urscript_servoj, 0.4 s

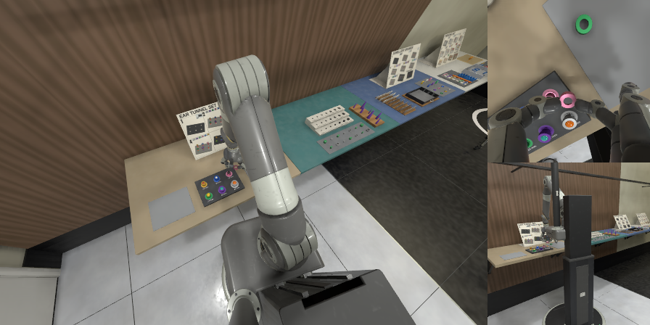R joints -13 37 -9 117 0 32 107, 527 35 70, -2 -3 -100, -44 -90 3, 21, tips 0 -25 158, 30 103 173, 0 20 160, -30 101 174. Torso joints 862. Base. Camera 10 137 871, 55 -16 -82, -28 -96 0
servoj([-0.2214, 0.6537, -0.1512, 2.0387, -0.0019, 0.5530, 1.8658])
rq_move(220)
set_thumb([0.000, -0.025, 0.158])
set_index([0.030, 0.103, 0.173])
set_middle([0.000, 0.020, 0.160])
set_ring([-0.030, 0.101, 0.174])
set_torso([0.862])
set_base([0.000, 0.000, 0.0000])

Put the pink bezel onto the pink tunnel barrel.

servoj([-0.2882, 0.6913, -0.1219, 2.0131, -0.0214, 0.5368, 1.9476])
rq_move(244)
set_thumb([0.000, -0.019, 0.156])
set_index([0.030, 0.108, 0.170])
set_middle([0.000, 0.012, 0.157])
set_ring([-0.030, 0.100, 0.174])
set_base([0.000, 0.000, 0.0001])
